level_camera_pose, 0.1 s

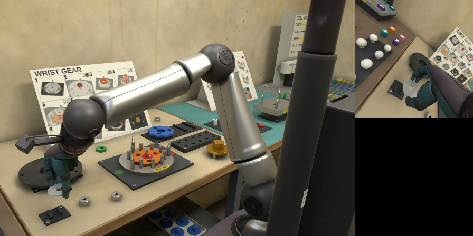R -259 410 620, -2 100 1, -67 -2 74, 45, tips 15 15 124, 24 76 126, 6 75 125, -10 41 57, -21 40 52. Base. Camera 1338, 2 34 94, 100 -5 0
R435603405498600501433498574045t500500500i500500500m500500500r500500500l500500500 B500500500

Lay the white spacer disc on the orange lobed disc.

R444599418498600501433498574030t501511498i500493500m500496499r500501499
